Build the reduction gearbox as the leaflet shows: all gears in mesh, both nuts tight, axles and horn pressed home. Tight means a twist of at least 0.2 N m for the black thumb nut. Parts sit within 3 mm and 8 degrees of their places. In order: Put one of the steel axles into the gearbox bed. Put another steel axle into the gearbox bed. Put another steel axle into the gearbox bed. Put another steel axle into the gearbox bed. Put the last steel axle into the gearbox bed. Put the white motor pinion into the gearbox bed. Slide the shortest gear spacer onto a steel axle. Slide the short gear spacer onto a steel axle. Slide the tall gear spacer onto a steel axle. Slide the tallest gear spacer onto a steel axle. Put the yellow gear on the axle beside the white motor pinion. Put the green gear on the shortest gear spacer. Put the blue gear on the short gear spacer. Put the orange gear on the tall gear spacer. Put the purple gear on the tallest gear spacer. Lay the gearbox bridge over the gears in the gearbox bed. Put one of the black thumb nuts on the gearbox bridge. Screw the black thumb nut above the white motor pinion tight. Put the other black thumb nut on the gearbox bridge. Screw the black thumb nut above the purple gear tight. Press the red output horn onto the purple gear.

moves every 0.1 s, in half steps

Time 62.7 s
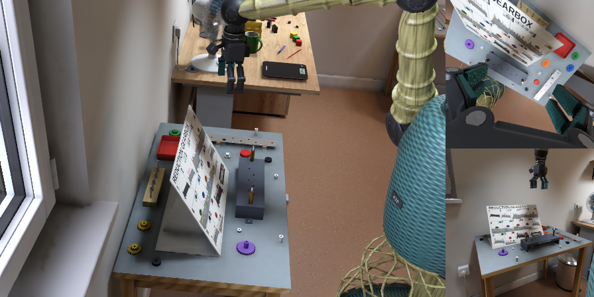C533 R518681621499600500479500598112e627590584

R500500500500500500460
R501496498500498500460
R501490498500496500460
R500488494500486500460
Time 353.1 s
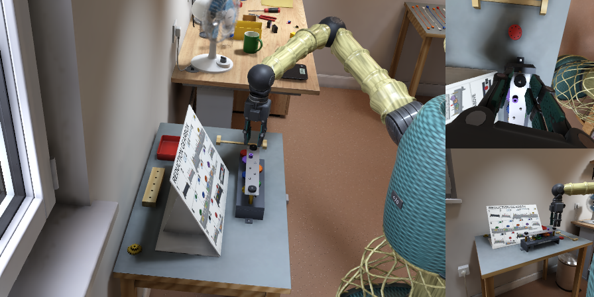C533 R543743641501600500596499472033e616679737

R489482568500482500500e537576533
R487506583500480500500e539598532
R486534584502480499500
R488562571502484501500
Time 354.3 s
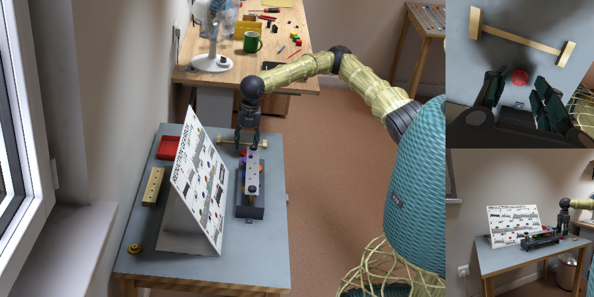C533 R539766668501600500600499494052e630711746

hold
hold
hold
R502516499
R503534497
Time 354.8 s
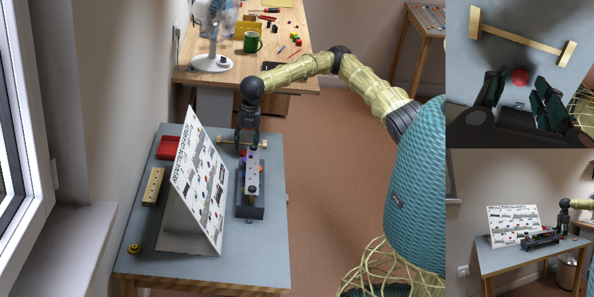C533 R539767668501600500600499494052e630711746

R503536497
R501528498
R500516500
hold
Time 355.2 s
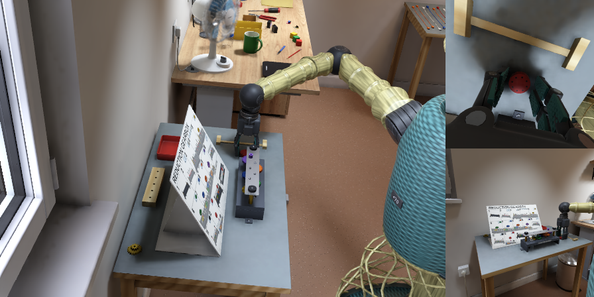C533 R539774667501600500600499494052e630711746

hold
R501498498501500502460
R501498498501500502460
R500498500500500500460
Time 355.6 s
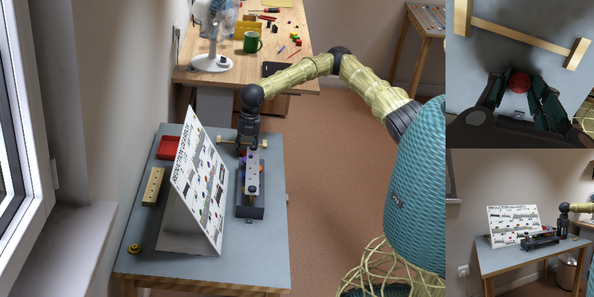C533 R539774667500600500600500494044e630712746

R500500500500498500462
hold
R501500498500500500500
hold
hold
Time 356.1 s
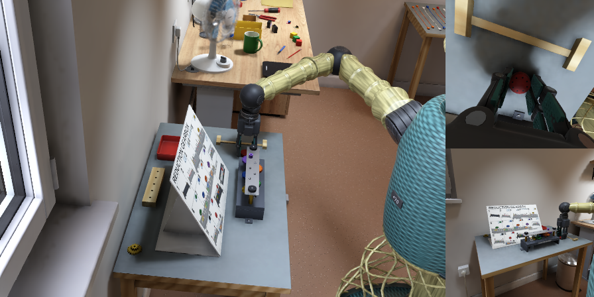C533 R539774667500600500600500494037e630712746

hold
R500488500
R500472500
R501446496
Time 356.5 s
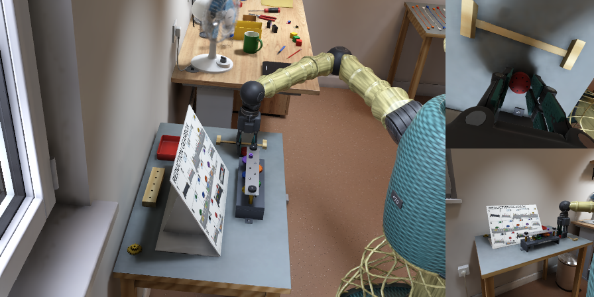C533 R539769667500600500600500494037e630712746

R501424489
R502408479
R500402466
R502406451
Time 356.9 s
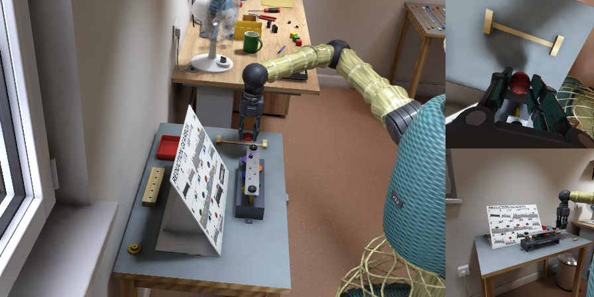C533 R539749662500600500600500494037e627705745

R503416434
R502434418
R503450405
R503474399e442404453
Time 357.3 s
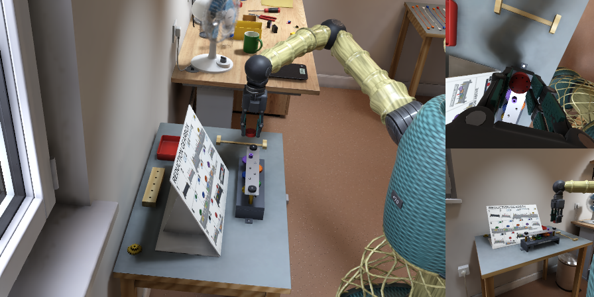C533 R540736643500600501600500494037e616682738

R503494399e441418449
R503512420e452444458
R503522447
R501520475
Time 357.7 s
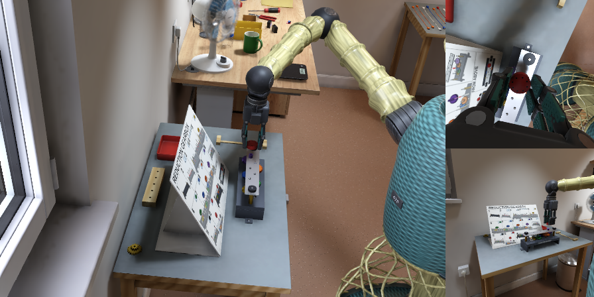C533 R540738629500600501600500494037e605668729

R499512490
R499506498
R500502500
hold
hold
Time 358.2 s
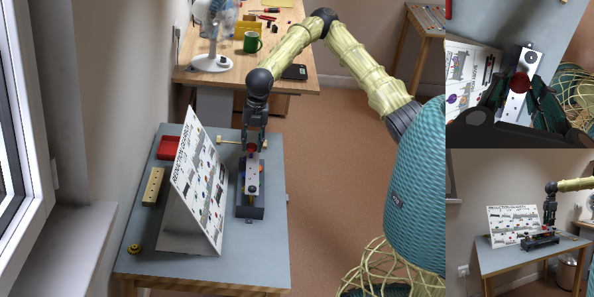C533 R540740628500600500600500494037e604668728

R500510494515500500500
R501522489529500498500
R500524485533500498500
R500520487529500500500
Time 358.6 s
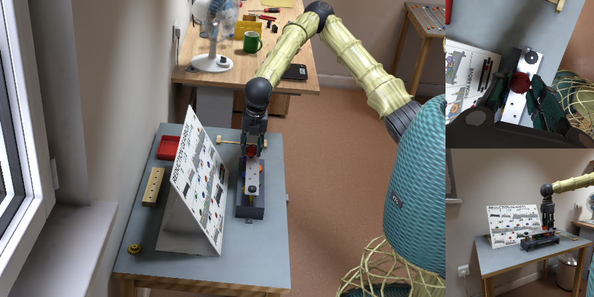C533 R540744626501599517600500494037e596658719

R501512496516500499500e470476463
R500510500
R501506504
R501504504
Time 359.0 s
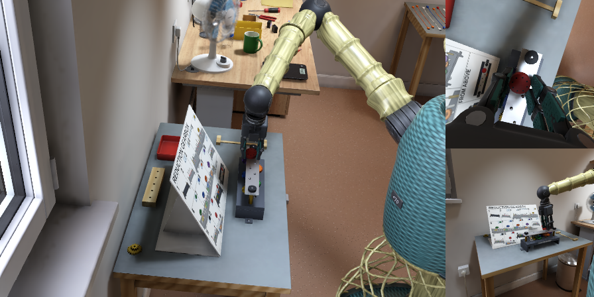C533 R540745626502597524600500494037e592655714

R500504506
R501504510498500501500
R501504510487500500500
R500502508475500501500
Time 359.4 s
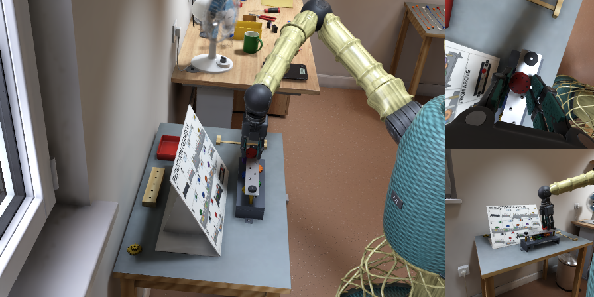C533 R540746627502598520600500494037e595658718

R499500511470500503500
R500500508471500502500
R499502504484500501500
R499504498
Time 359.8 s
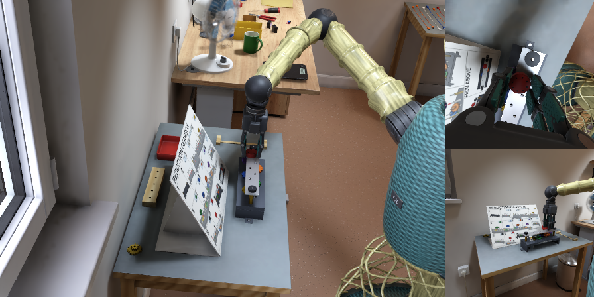C533 R540746628500600500600500494037e603669728

hold
R499502498
R500500500498500501500
hold
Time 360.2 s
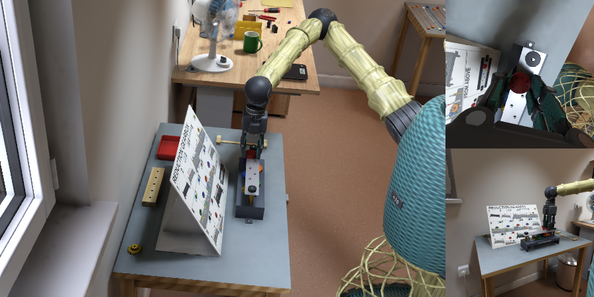C533 R540747628500600500600500494037e603669728

hold
R500506500e496508499
R500512500
R500514500
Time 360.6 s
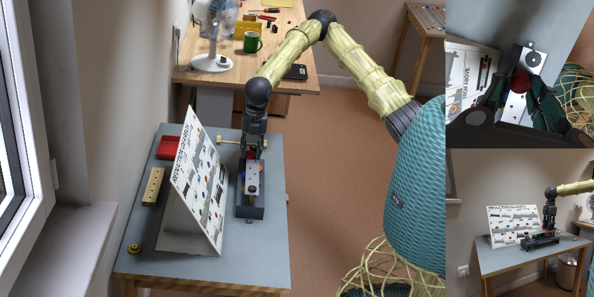C533 R540747628500600500600500494037e603670728

R500516500
R500522500
R500524500
hold
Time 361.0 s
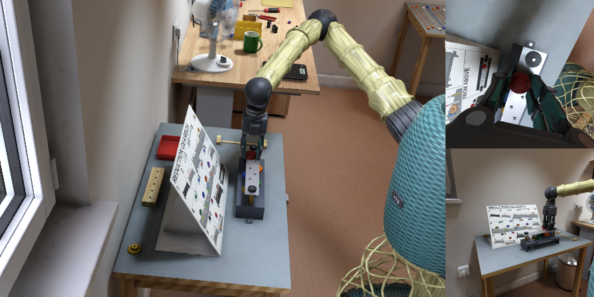C533 R540748628500600500600500494037e603670728

R500524500
hold
hold
R500504500
R500486500
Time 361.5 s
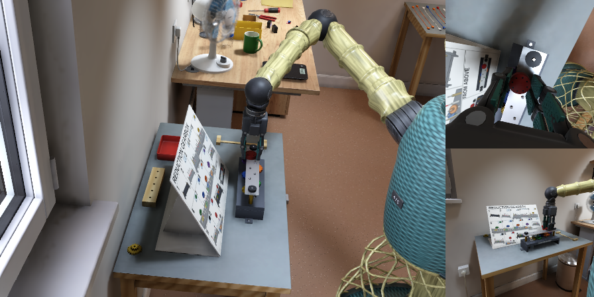C533 R540748628500600500600500494037e603670728

R500484500
R500488500
hold
hold
R500502500
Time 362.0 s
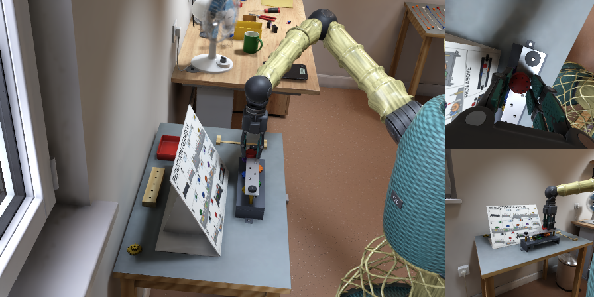C533 R540746628500600499600500494037e604669728

R500510500
R500510500
hold
hold
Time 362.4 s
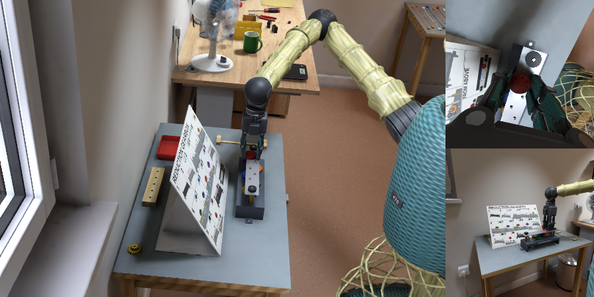C533 R540748628500600499600500494037e603669728

R500500500502500499512
hold
hold
hold
hold
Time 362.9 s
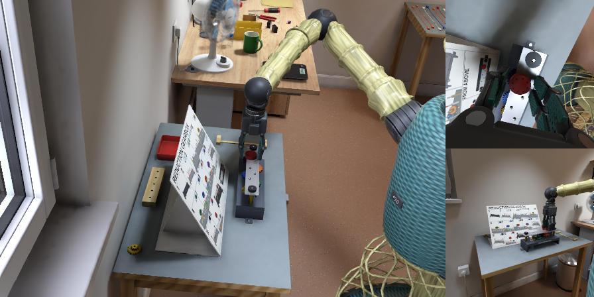C533 R540748628501600500600499494049e603669728

hold
R501490498
R502478499e506504507
R506464505
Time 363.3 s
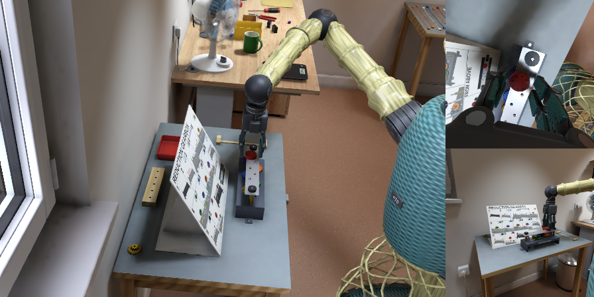C533 R540745628501600500600499494049e603669728

R512452513500500500540
R525432526501500502540
R536418537500500500540
R542414544500500500527
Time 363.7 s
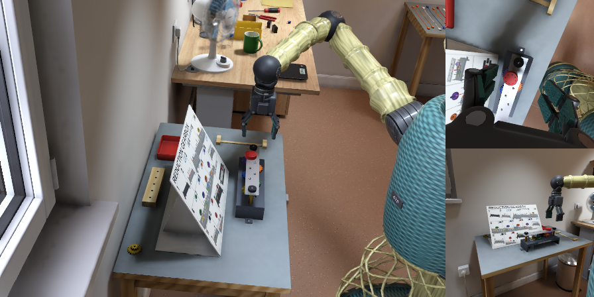C533 R547729635500600499600500494090e612672734

R540420544e545542532
R534440538e528548525
R525466526e513540515
R512486513e504522507
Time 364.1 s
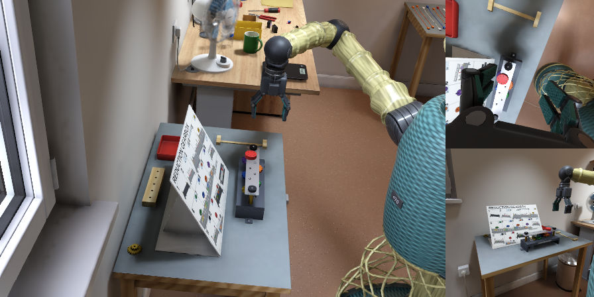C533 R553718642499600499600501494090e620682740

hold
R502502499
hold
hold
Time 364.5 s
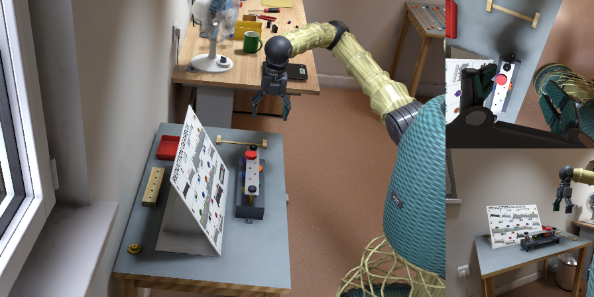C533 R554718642500600500600500494090e620683740

hold
hold
hold
hold
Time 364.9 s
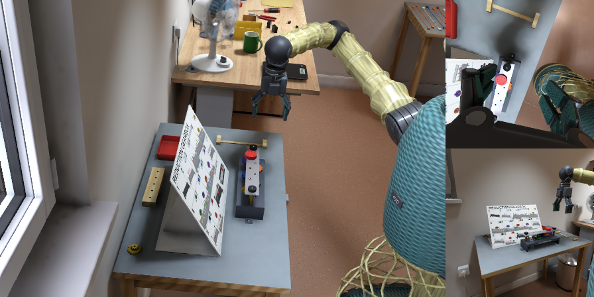C533 R554718642500600500600500494090e620683740

hold
hold
